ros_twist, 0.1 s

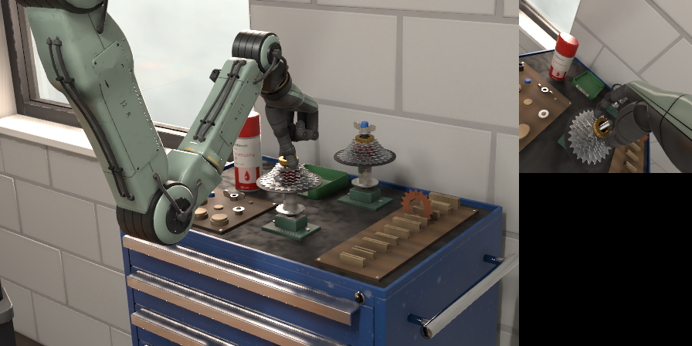R 547 258 150, 0 0 -100, 87 50 0, 8, tips -3 37 148, 42 75 150, 8 54 83, -14 51 75. Base. Camera -190 -1109 656, 42 85 -33, 89 -46 -5

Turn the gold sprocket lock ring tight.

twist: {linear: {x: 0.000, y: 0.000, z: 0.000}, angular: {x: 0.00, y: 0.00, z: 0.00}}
gripper: {position: 0.000}
thumb: {thumb_x: 0.021, thumb_y: 0.009, thumb_z: 0.003}
index: {index_x: -0.014, index_y: -0.015, index_z: -0.007}
middle: {middle_x: 0.000, middle_y: 0.000, middle_z: 0.000}
ring: {ring_x: 0.000, ring_y: 0.000, ring_z: 0.000}
cmd_vel: {linear: {x: 0.000, y: 0.000}, angular: {z: 0.00}}
